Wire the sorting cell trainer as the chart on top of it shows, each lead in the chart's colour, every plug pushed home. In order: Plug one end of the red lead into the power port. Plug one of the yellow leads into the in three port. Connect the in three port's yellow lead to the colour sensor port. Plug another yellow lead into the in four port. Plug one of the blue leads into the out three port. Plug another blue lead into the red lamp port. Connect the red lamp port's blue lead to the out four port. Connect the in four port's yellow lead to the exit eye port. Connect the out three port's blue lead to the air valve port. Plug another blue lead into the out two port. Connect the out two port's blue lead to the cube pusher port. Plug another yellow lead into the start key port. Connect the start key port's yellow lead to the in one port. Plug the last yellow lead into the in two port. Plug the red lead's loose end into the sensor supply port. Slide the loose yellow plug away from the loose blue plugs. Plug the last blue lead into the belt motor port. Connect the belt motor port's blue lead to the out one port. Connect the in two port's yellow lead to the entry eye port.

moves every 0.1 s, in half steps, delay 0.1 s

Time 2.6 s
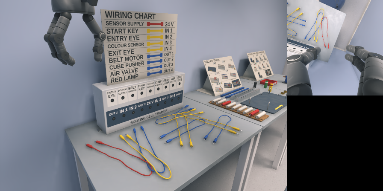C521 R458519373500600499439499421069t500446677i515538668m485538668e539396437

Rt500512489i500490495m500490495 B489510500
Rt500512485i500498499m500498499 B478521500
Rt500512487i500496500m500496500 B471528500
Rt500510492 B470528500
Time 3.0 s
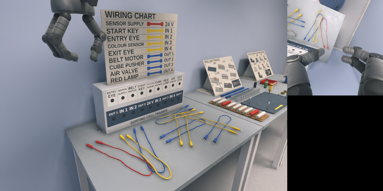C521 R459519365500600499439499421045t500462664i515529660m485529660e540396426

Rt500508497 B477521500
Rt500503501 B488511500
Rt500498502i500495498m500495498
Rt500502500i500499500m500499500
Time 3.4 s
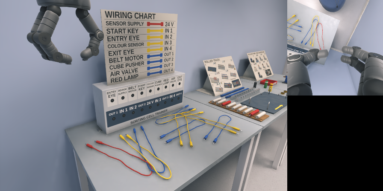C521 R461518352500600500439500421034t500470660i515527660m485527660e542396418

hold
hold
Rt500501499
Ri500501500m500501500
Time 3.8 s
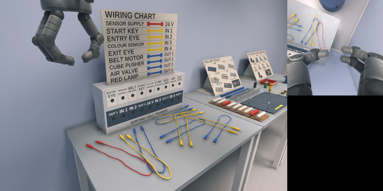C521 R461519354500600499439499421031t500472659i515526660m485526660e542396418

hold
hold
R500498500
R502498498
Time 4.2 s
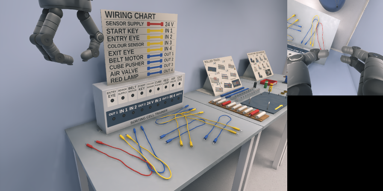C521 R461519354500600499439499421032t500472659i515526660m485526660e542396418

R502498500502500502500
R505500508
R506500518502502502500
R509504529502502504500
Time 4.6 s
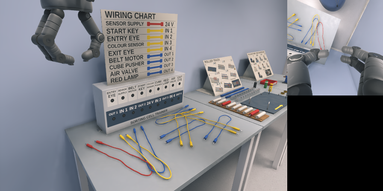C521 R462519356499600500439500421032t500472659i515526660m485526660e544396420

R509506537505502506500
R512506543505504506500
R514506547505504508500e531516535
R519508553507504507500e538520541
